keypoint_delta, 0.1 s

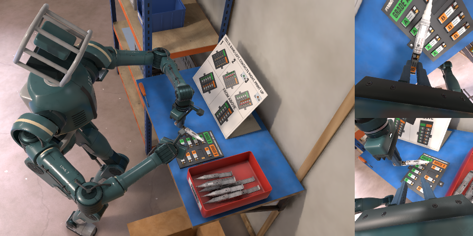R 84 1242 838, 32 66 68, 90 0 -43, 36. L 90 1301 988, -1 100 0, -63 0 -77, 15. Base. Camera 1378, 5 79 62, 100 -6 0

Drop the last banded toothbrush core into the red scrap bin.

R500500500 L504498497508499514494499487 B500500500
